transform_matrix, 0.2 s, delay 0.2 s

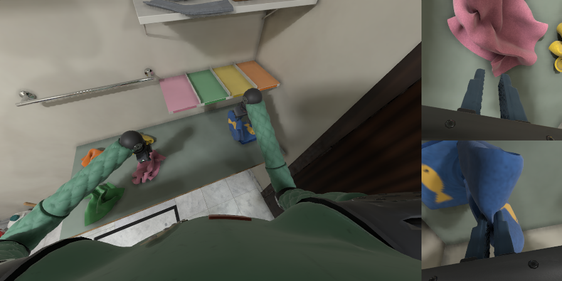R 700 -267 986, 30 7 -95, -22 97 0, 7. L 555 276 911, 17 4 -98, 96 22 18, 20. Base. Head -9 54. Camera 132 -9 1603, 57 -9 -82, -15 -99 0
right matrix: -0.926 -0.224 0.305 0.700 -0.212 0.975 0.073 -0.267 -0.313 0.003 -0.950 0.986; gripper: 0.007
left matrix: -0.226 0.959 0.171 0.555 0.974 0.222 0.039 0.276 -0.001 0.176 -0.984 0.911; gripper: 0.020
base: 0.000 0.000 0.000
head: -0.151 0.949

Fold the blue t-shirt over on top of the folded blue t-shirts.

right matrix: -0.927 -0.224 0.300 0.701 -0.213 0.974 0.072 -0.284 -0.308 0.003 -0.951 0.963; gripper: 0.004
head: -0.152 0.947
